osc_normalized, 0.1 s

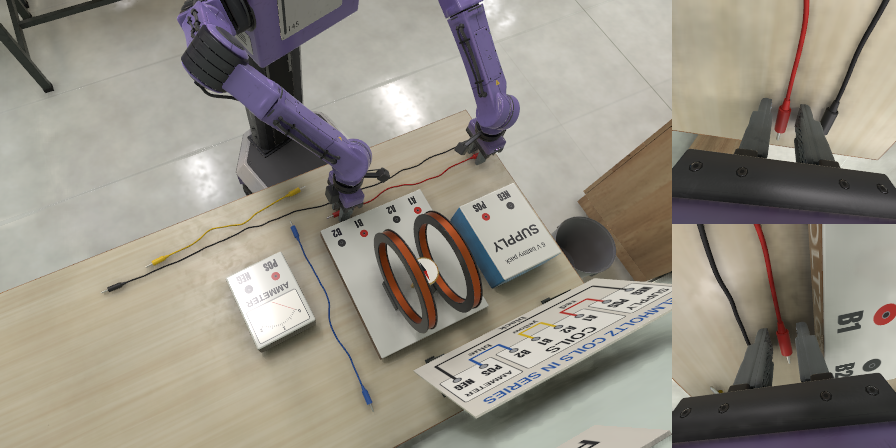R 527 -230 16, 6 -14 -99, 96 -25 9, 28. L 632 163 14, 3 11 -99, -97 25 0, 28. Base. Camera 846 -562 1059, -27 27 -93, 64 77 4

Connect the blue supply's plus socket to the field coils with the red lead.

[0.000, 0.000, 0.000, 0.000, 0.000, 0.000, 0.41, 0.000, 0.000, 0.000, 0.000, 0.000, 0.000, 0.41, 0.000, 0.000, 0.000]
